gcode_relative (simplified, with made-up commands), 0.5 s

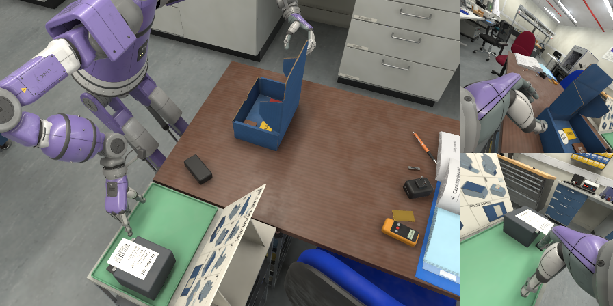R 266 -447 802, 25 6 -97, 24 -97 0, 64, tips 15 -7 125, 15 100 125, 6 44 74, -10 40 66. L 460 324 892, 3 -91 -41, -100 -4 1, 52, tips 15 -14 124, 21 -81 126, 4 -80 125, -12 -81 122. Base. Camera 768 -765 1771, -29 52 -80, 90 44 -4

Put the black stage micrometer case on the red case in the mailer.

T1 G91 G1 X-6.7 Y-88.2 Z-14.2 A1.0 B-3.2 C-16.6 S63.3
T2 G91 G1 X0.0 Y0.0 Z0.0 A0.0 B0.0 C0.0 S51.7
